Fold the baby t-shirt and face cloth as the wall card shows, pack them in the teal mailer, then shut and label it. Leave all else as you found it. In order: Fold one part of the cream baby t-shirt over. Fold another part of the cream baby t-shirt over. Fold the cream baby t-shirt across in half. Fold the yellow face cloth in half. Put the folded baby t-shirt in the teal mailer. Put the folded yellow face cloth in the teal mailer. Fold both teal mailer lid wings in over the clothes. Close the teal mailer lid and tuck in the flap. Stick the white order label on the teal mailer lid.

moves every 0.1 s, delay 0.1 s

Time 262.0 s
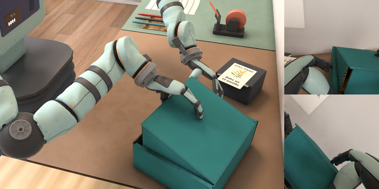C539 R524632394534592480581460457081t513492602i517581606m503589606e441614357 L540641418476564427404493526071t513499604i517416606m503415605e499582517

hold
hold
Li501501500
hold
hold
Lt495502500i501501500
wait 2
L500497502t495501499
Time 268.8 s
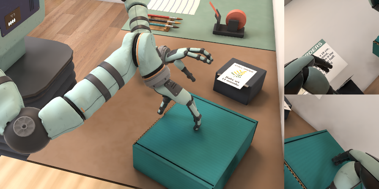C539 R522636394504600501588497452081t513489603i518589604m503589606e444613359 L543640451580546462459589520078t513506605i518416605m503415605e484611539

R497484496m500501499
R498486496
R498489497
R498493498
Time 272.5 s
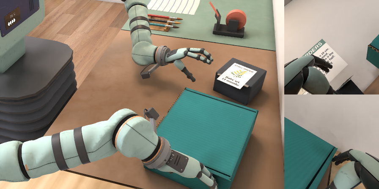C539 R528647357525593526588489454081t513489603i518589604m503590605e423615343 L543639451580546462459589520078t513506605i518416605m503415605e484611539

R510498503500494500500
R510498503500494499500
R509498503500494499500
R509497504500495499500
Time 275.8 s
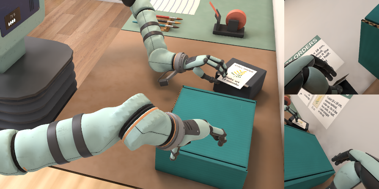C539 R528625360518596520592476531081t513489603i518589604m503590605e427603338 L558642444580546462459589520021t512478604i517444605m503444605e488611528

R497496505498492498500 L504498499
R498497502499495499500
R499497501
hold
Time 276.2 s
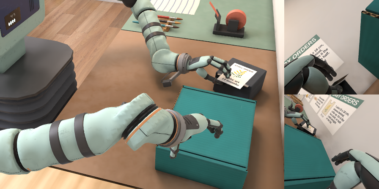C539 R527624362518596520586475544081t513489603i518589604m503590605e429603339 L560641443580546462459589520022t512478604i517444605m503444605e489611526

hold
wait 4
L499498502
hold
hold
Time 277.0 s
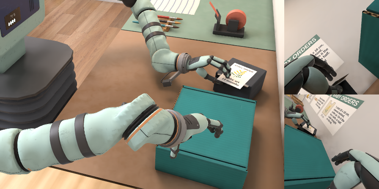C539 R527624362518596520586475544081t513489603i518589604m503590605e429603339 L560641443580546462459589520022t512478604i517444605m503444605e489611527

hold
Lt500495500i500504500m500505500
hold
Lt500495500m500505500
Lt500496500i500504500m500505500
Lt500496500m500505500
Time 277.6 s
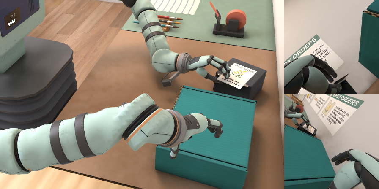C539 R527624362518596520586475544081t513489603i518589604m503590605e429603339 L560641443580546462459589520013t512473604i517447605m503448605e489611527

Lt500496500i500504500m500506500
Lt500496500i500504500m500506500
Lt500496500i500504500m500505499
Lt500496500i500504500
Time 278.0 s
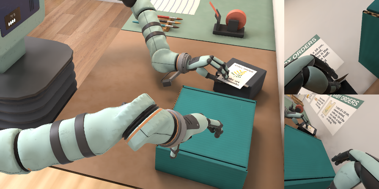C539 R527624362518596520586475544081t513489603i518589604m503590605e429603339 L560641443580546462459589520003t513469604i517452605m503455606e489611527

Lt500495500i500504500m500501499
Lt500499499i500504500
L500499500t501496498i500501499m501504498
Lt501492497i500503498m501506498
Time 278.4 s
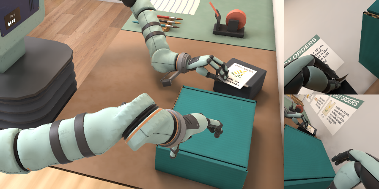C539 R527624362518596520586475544081t513489603i518589604m503590605e429603339 L559641443580546462459589520000t512467605i518456606m503455606e489611527

Lm501505498
hold
hold
hold
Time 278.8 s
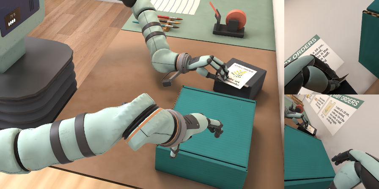C539 R527624362518596520586475544081t513489603i518589604m503590605e429603339 L560641443580546462459589520000t513466604i518456604m504456606e489611527

hold
L499497501
L500496501
L500495502
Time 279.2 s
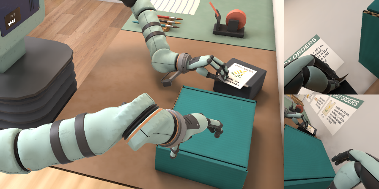C539 R527624362518596520586475544081t513489603i518589604m503590605e429603339 L560641443580546462459589520000t513466604i518456604m504456606e489611527

L501494502
L501494502
L502493503
L502492503e503494499
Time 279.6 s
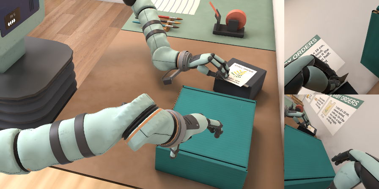C539 R527624362518596520586475544081t513489603i518589604m503590605e429603339 L560639443580546462459589520000t513465604i518456605m504457605e489610528

L503492503e504493500
L503491504
L503491504
L504490504
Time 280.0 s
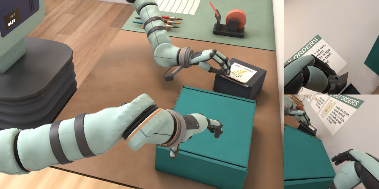C539 R527624362518596520586475544081t513489603i518589604m503590605e429603339 L561637445580546462459589520000t514465604i518455605m504458605e490607529

L504490504
L504492503t497494498i499506498m499501500
L502494502t498496498i499504498
hold
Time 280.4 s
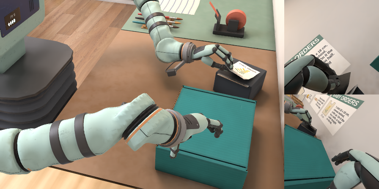C539 R527624362518596520586475544081t513489603i518589604m503590605e429603339 L563633446580546462459589520000t514465604i518455605m504458605e491605530

hold
Lm501502499
hold
Lt499494498
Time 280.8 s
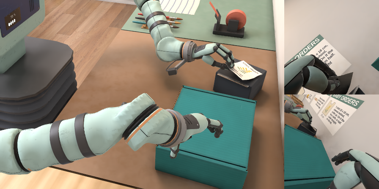C539 R527624362518596520586475544081t513489603i518589604m503590605e429603339 L563633446580546462459589520000t513466604i517456604m503458605e491605531

Le493515500
L499498500e484530502
Le480535500
Le478535496
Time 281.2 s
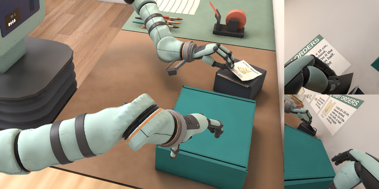C539 R527624362518596520586475544081t513489603i518589604m503590605e429603339 L563633446580546462459589520000t513466604i517455604m504458605e488611531

Le476535492
Le475534487
L499498501e474532483
Le474529479
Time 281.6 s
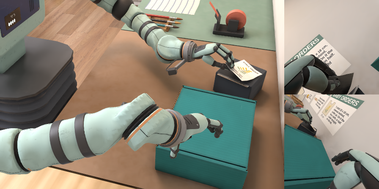C539 R527624362518596520586475544081t513489603i518589604m503590605e429603339 L563633446580546462458589520000t513465604i517455604m504458605e477626529

Le474526475
L499498501e474522471
Le476518470
L498493502
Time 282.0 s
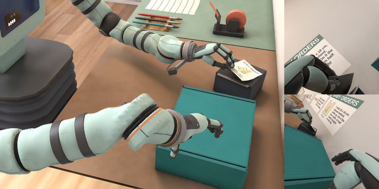C539 R527624362518596520586475544081t513489603i518589604m503590605e429603339 L563633446580546461459589520000t513465604i517455604m504458605e466638519

L498488502
L498483501
L497481501
L497481502
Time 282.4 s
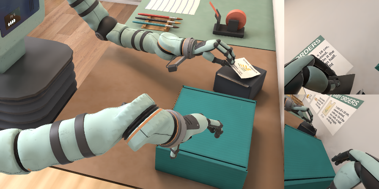C539 R527624362518596520586475544081t513489603i518589604m503590605e429603339 L563629446580546462459589520000t513465604i517455604m504458605e465639517

L497483501t498495498m500503498
L496487500500501499500
L495491498499503499500
L494493495499505499500
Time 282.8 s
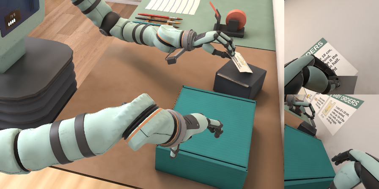C539 R527624362518596520586475544081t513489603i518589604m503590605e429603339 L562622446580545461459589520000t513466604i517455604m504458605e467636521

L492493491499508499500
L490493488499511499500
L490494485499513499500
L490494483499514498500
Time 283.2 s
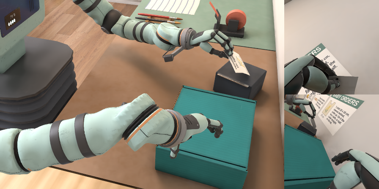C539 R527624362518596520586475544081t513489603i518589604m503590605e429603339 L559620442576544452463590524000t513466604i517455604m504458605e469635523

L489495482499515498500
L488496482499516499500
L488496482498516499500
L488496482498516499500
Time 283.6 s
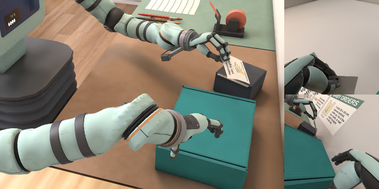C539 R527624362518596520586475544081t513489603i518589604m503590605e429603339 L554618433564541435471591530000t513466604i517455604m504458605e472633522

L489497484499515499500
L490498485499514499500
L490498486499513499500
L489498486499514500500
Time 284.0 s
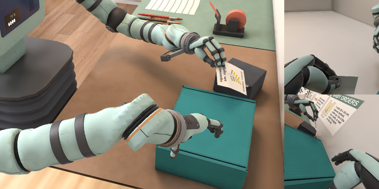C539 R527624362518596520586475544081t513489603i518589604m503590605e429603339 L549618424548539421480592533000t513466604i517455604m504458605e474631518

L488499485499515500500
L488500484499515500500
L488500484499515500500
L487500484499515500500
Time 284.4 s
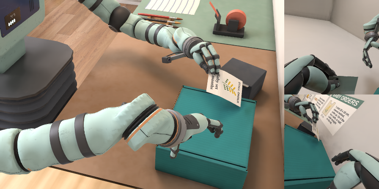C539 R527624362518596520586475544081t513489603i518589604m503590605e429603339 L544618417530537412488593535000t513466604i517455604m504458605e477628514

L487500485499515500500
L488500486499514499500
L489499486499513500500
L490499488499512500500
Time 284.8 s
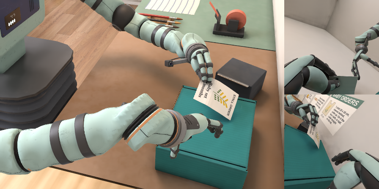C539 R527624362518596520586475544081t513489603i518589604m503590605e429603339 L539619410512536407495593536000t513466604i517455604m504458605e481623506

L491500490500511500500
L492500492500509500500
L493499493500507500500
L495498496500504500500
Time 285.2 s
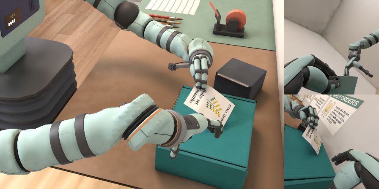C539 R527624362518596520586475544081t513489603i518589604m503590605e429603339 L534620404494534406502594534000t513466604i517455604m504458605e485617498

hold
Lt497494498m500502499
hold
hold
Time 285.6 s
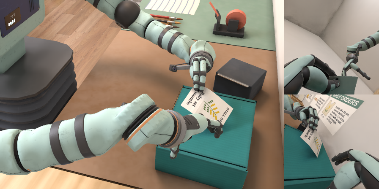C539 R527624362518596520586475544081t513489603i518589604m503590605e429603339 L533620402491535407503594534000t513466604i517455604m504458605e485615496

hold
hold
L498498502
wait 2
L499495501500499500500
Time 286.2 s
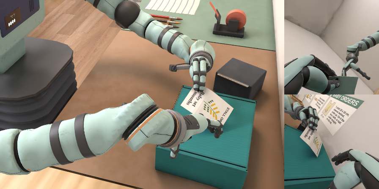C539 R527624362518596520586475544081t513489603i518589604m503590605e429603339 L533620402491535407503594534000t513465604i517455604m504458605e485616496

L499492499500497500500
L499492499500495500500
L499492498500494500500
L500494497500494500500
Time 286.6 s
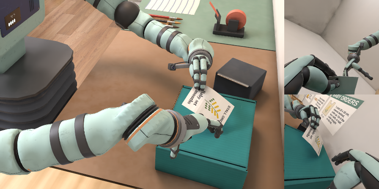C539 R527624362518596520586475544081t513489603i518589604m503590605e429603339 L534618402495535406502594535000t513465604i517455604m504458605e484617498

L501498497500493500500
L501499496500492499500
L501498495500493500500
L500498496500494500500
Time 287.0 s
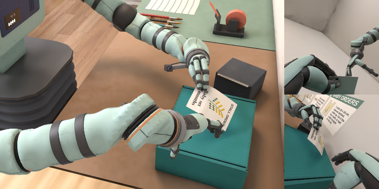C539 R527624362518596520586475544081t513489603i518589604m503590605e429603339 L535617400505535407499594535000t512465604i517455604m504458605e482620499

L500498497501495500500
L500498499500497500500
hold
hold
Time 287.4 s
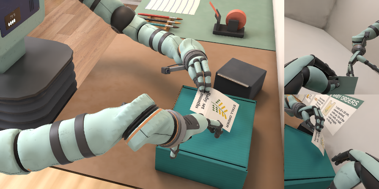C539 R527624362518596520586475544081t513489603i518589604m503590605e429603339 L536617398511536407496593536000t512465604i517455604m504458605e481622498

L499502502501500500500
L498506501
L498507501501500500500
L499507502501500500500
